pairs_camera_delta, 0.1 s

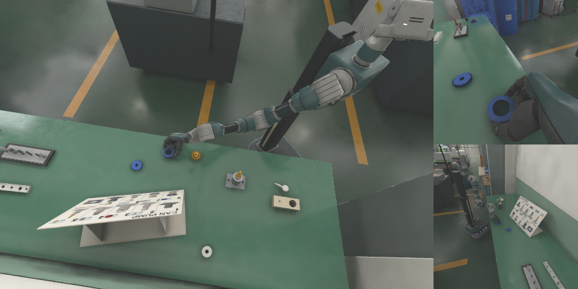R -235 35 1017, -51 77 37, -74 -62 26, 31, tips 15 16 125, 15 79 125, 6 44 68, -10 40 61, -21 41 55. Base. Camera 1753, 8 -47 -88

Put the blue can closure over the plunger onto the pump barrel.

position x=+30 y=-2 z=-29 rotation rx=+0.4 ry=-3.3 rz=-6.3 grip=-14 thumb thumb_x=+0 thumb_y=+9 thumb_z=-1 index index_x=+0 index_y=-8 index_z=-1 middle middle_x=+0 middle_y=+0 middle_z=-3 ring ring_x=+0 ring_y=+0 ring_z=-3 little little_x=+0 little_y=+0 little_z=-2 | base forward=+0 left=+0 turn_left=+0.0
